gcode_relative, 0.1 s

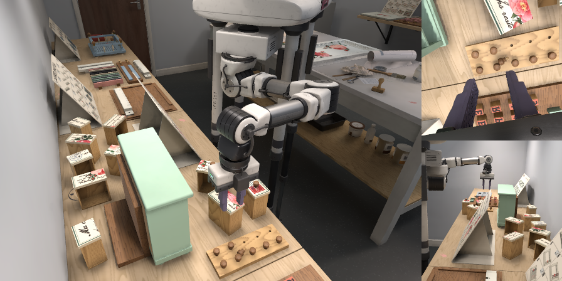R 729 206 194, 0 -1 -100, -82 57 0, 36. Base. Camera 1205 406 718, -73 -40 -55, -48 88 0

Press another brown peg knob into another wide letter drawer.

G91 G1 X0.1 Y1.0 Z-20.7
